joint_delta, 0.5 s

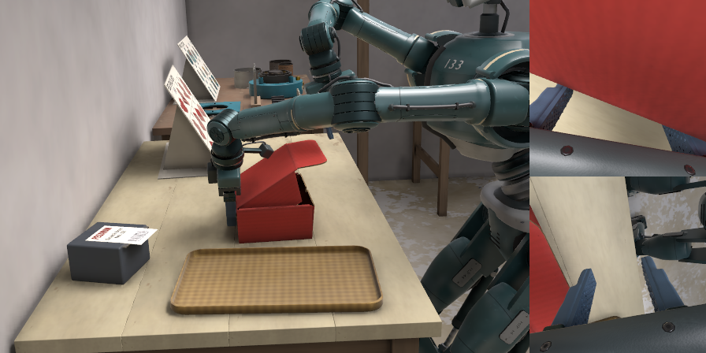R joints 121 24 -106 108 -49 84 -14, 329 -53 199, -27 0 -96, -96 0 27, 50. L joints 93 6 -111 51 -58 63 36, 589 -9 47, 0 -34 -94, 1 94 -34, 90. Torso joints 325. Base. Camera 579 1367 538, -5 -95 -30, -100 6 -4

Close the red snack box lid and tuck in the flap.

R455487481451483504461500 B500500500
